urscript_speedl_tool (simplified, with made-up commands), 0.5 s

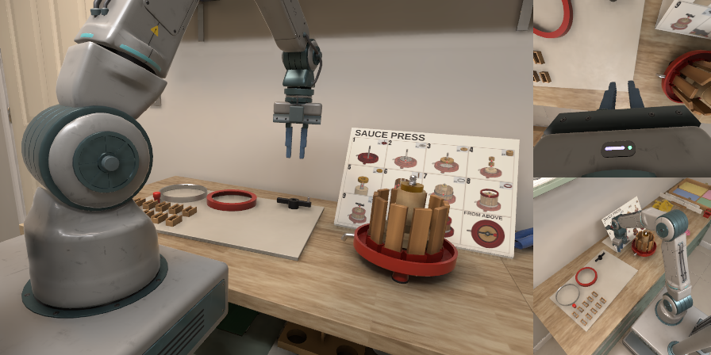R 75 129 764, 0 100 0, 99 0 -17, 21. Base. Camera 344, 1 24 97, 100 -4 0

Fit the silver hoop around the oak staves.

speedl(in_tool([0.086, -0.223, 0.042, 0.01, 0.01, -0.25]), a=5)
rq_move(206)
set_base([0.000, 0.000, 0.000])
